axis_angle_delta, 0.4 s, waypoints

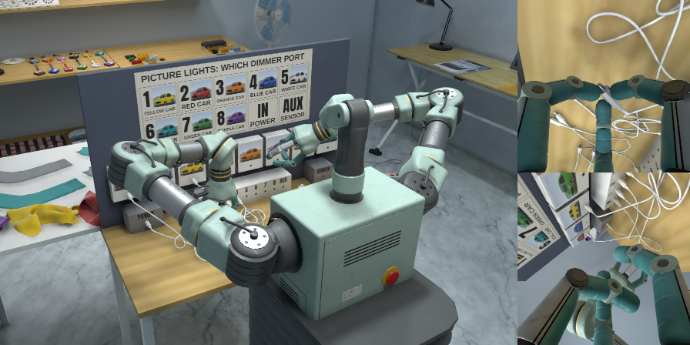R 505 -130 242, 51 67 -54, -85 30 -42, 31, tips 0 28 102, 19 11 147, -19 11 146. L 459 77 101, 2 2 -100, 79 61 3, 12, tips 0 16 132, 11 -6 132, -11 -7 132. Base. Camera -667 623 924, 76 -45 -47, -51 -86 0

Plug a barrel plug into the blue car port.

right position: 0.0 2.0 -0.6; rotation: 0.61 0.10 0.79 2.2; gripper: 3.1; index: 0.0 0.0 0.0; middle: 0.0 0.0 0.0
left position: 1.7 -0.7 1.9; rotation: 0.17 -0.28 -0.94 16.9; gripper: 0.0; thumb: 0.0 -0.4 -0.2; index: -0.2 0.4 -0.2; middle: 0.1 0.2 -0.2
base: 0.0 0.0 0.0
